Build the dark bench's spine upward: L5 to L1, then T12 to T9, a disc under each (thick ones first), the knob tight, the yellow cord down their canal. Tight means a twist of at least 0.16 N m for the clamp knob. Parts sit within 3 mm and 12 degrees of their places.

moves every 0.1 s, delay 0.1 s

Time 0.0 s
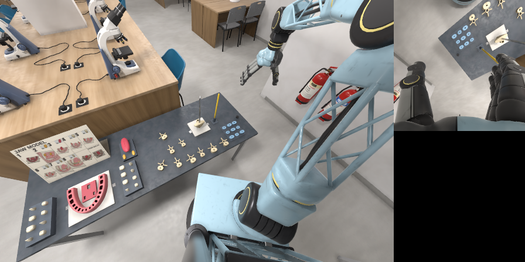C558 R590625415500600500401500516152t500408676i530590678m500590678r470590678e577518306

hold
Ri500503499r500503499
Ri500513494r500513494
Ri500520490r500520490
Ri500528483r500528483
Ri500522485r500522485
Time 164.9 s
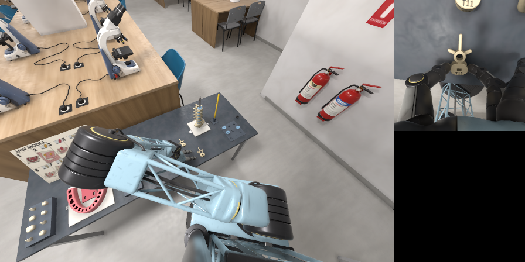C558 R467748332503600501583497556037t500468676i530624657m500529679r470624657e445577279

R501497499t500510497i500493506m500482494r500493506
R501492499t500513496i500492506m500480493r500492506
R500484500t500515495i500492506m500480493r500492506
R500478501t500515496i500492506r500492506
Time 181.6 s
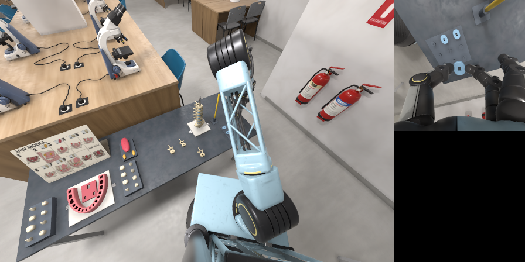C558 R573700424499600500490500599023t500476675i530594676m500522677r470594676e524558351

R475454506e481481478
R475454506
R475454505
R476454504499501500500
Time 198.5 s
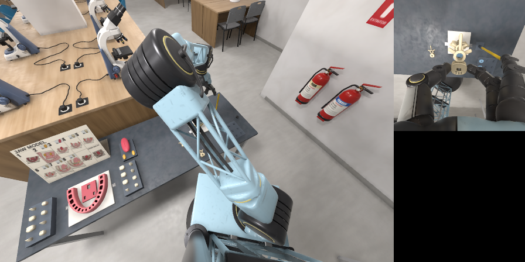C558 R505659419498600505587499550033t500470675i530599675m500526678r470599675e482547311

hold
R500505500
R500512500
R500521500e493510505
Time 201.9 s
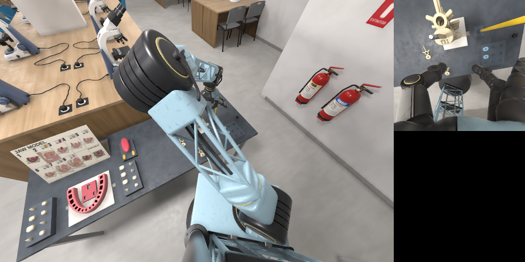C558 R523678403499600508599500516058t500458676i530623658m500539678r470625657e481546309

R531544497500516500500e497524528
R529546502500516500500
R528545506499515500500
R528544509499514500500
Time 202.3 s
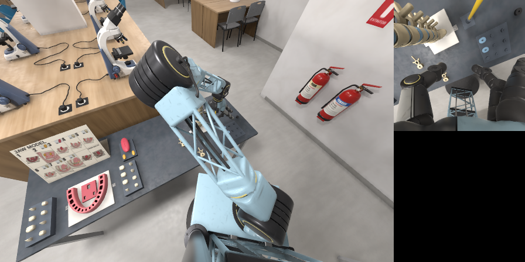C558 R536698404501600507600500492058t500458676i530623658m500540678r470625657e481557323

R529544511500514500500e505534537
R529543511500514500500e506537537
R529542512499514500500e511537537
R531540513498515501500e517536537
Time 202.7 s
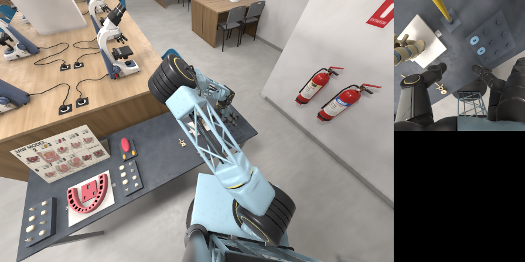C558 R549717410502600505596500471058t500458676i530623658m500540678r470625657e484573339

R532540514498515502500e519538536
R530539515498515502500
R524534514498513501500
R516527513499510501500
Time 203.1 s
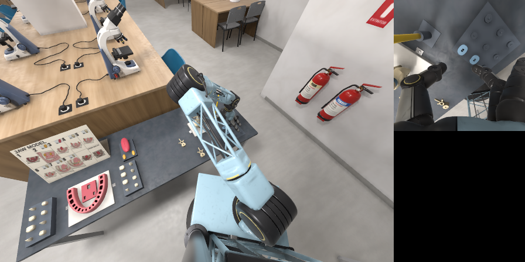C558 R559731415500600501588500453058t500458676i530623658m500540678r470625657e492590354

R508519508500506501500
R502512504
R501505501
hold
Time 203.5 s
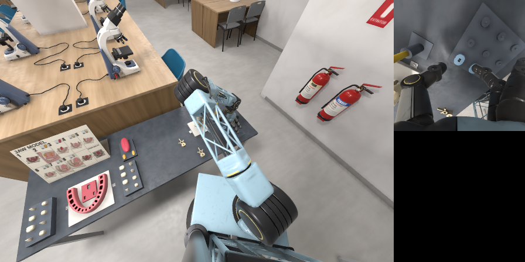C558 R562737417499600500586501448058t500458676i530623658m500540678r470625657e496595358

hold
hold
hold
R500504500500501500500t500503500m500496500e498506501
R500509500t500505500m500495500e498509502
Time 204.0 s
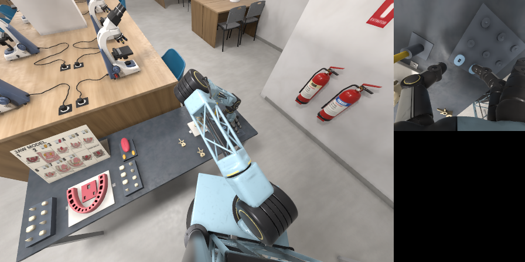C558 R561739417499600500585501448055t500459676i530623658m500538678r470625657e495595358

R500513500m500495500e501511504
R501515500t500505500m500494500
R501516499t500505500
R500516499i500501499m500494499r500499501
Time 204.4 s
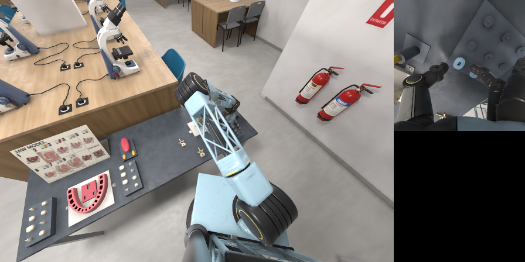C558 R562744417499600500585501448045t500464676i530623658m500532678r470625657e496600359

R500512500t500501500m500499500r500500501
R500507500t500501500i500502498
R500503500
hold
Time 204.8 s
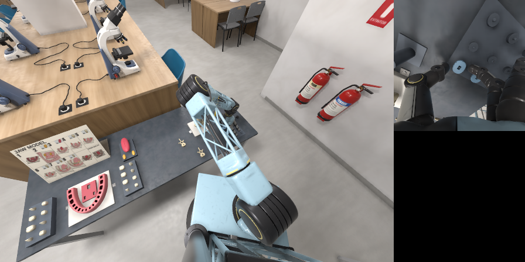C558 R562748417499600500585501448041t500466676i530623659m500530678r470624658e496602361

hold
Rr500501499
Rm500501500
hold
Rr500502498
Rm500502500
Rt500502500i500502498m500499500r500502498
R500500501t500505500m500495500
Rt500508500m500491500r500502498
R501500501t500510500m500489500
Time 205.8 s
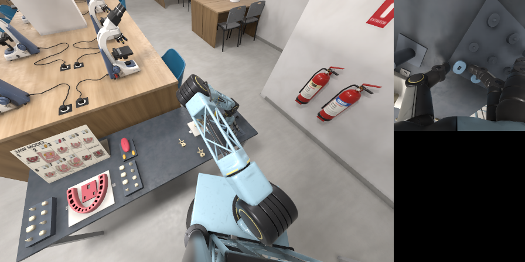C558 R561748418499600500585501448034t500470676i530622660m500527678r470622659e496602361

Rt500501500m500499500
R500500500t500504499i500501499m500494498r500501499
Rt500508497i500498502m500487495r500498502
R500496500t500513495i500494505m500480492r500494505
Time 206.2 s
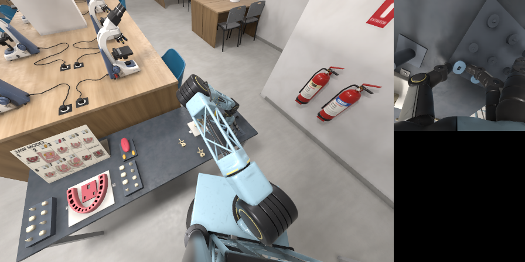C558 R562748418499600500585501448026t500473676i530620661m500523677r470620661e497602361

R500491500i500492506m500482493r500492506
R500483500t500513496i500492506m500481493r500492506e496491495
R501478500i500494504r500494504e495489494
R501474500i500498501r500498501
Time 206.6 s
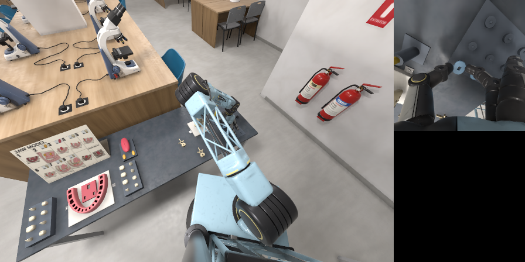C558 R562740418499600501585501448025t500474675i530607671m500523677r470607671e496598359

R500475500
R500481500
R499489500i500504498r500504498
R500496500
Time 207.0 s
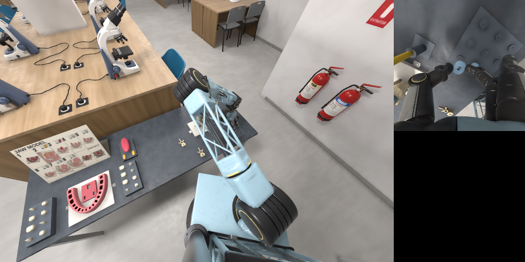C558 R562733418499600501585501448025t500474675i530604673m500523677r470604673e495592356

hold
hold
Ri500499500r500499500
hold
Ri500497502r500497501
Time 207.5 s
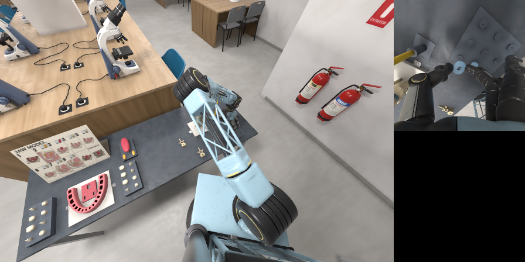C558 R562733418499600500585501448025t500474675i530606671m500523677r470606671e495592357

R499498500i500495503r500495503
R494489499r500494503
R488479498501500500500i500498501r500494503e487487487
R482468496501500499500i500499500
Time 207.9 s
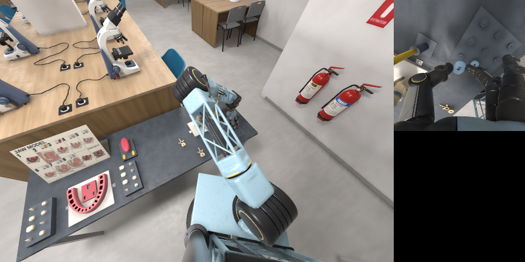C558 R558727417499600501585501448025t500474675i530602674m500523677r470599675e492589354

R478461494501500499500i500499500r500496502
R476456493501501499500e480469470
R475453495501501499500i500496502r500497501e480471468
R474452498e482473469
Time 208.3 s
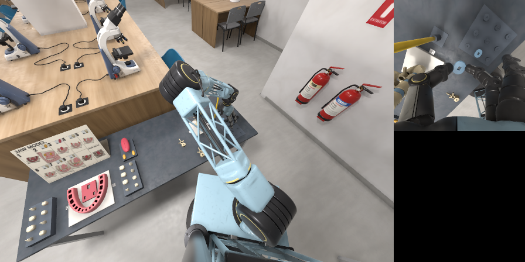C558 R549710415501600504585501447025t500474675i530600674m500523677r470596676e484576341

R474451501e485476471
R474451503e488478473
R473452506e490481475
R473452509499501500500e493484479
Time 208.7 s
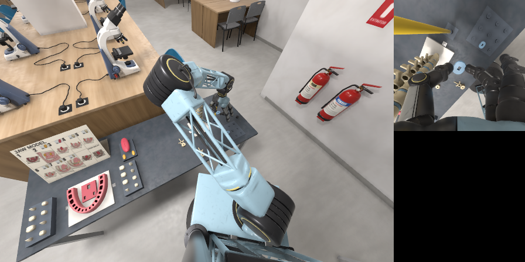C558 R538689416501600504585501447025t500474675i530597676m500523677r470595676e479566329

R473452512e495486482
R473453513499501501500e497488485
R472454513498501501500e498490488
R471455512e498491489
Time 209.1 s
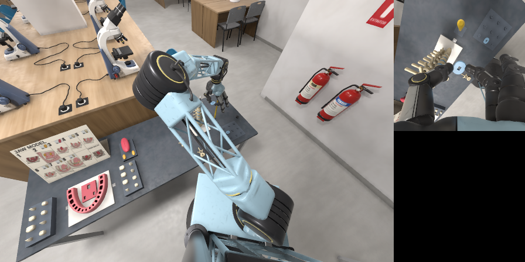C558 R524666422501600502584501445025t500474675i530597676m500523677r470595676e477560321

R469456510499501501500e498491488
R466464503e495492485
R466475496
R472490492
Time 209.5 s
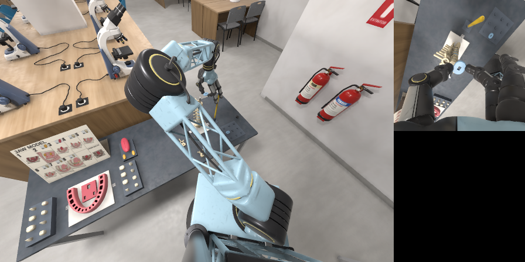C558 R511653422500600502583501444025t500474675i530597676m500523677r470595676e474557315

R482501492500499500500
R490505494
R494503496
R498501498
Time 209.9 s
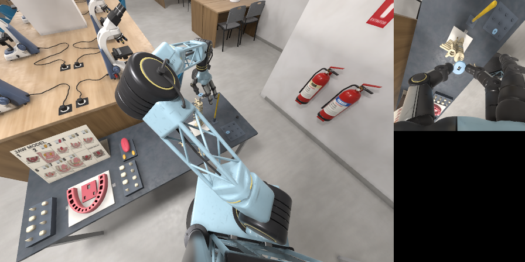C558 R505654419500600502584501445025t500474675i530597676m500523677r470595676e472556311

hold
hold
hold
hold
R500502500
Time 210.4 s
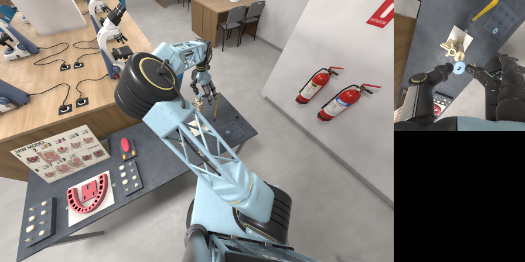C558 R506654419500600502584501445025t500474675i530597676m500523677r470595676e472556311

R500504500499499501500
R500506500
R501508500
R500509499
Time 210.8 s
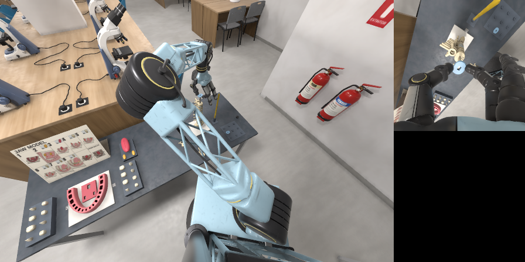C558 R506657419499600501584501446025t500474675i530597676m500523677r470595676e472557312

R500509499
R501509500
R501509500e496506501
R500506500
